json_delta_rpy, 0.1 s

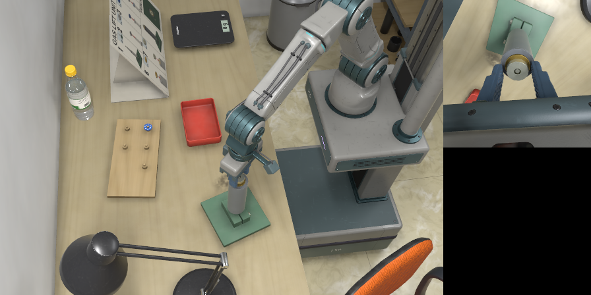R 476 332 226, 0 -2 -100, 70 71 -1, 38. Camera 625 968 1341, -9 -54 -83, -99 13 2

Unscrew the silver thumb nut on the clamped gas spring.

{"arm": {"rotation": {"roll": -0.1, "pitch": -0.2, "yaw": -11.8}}}
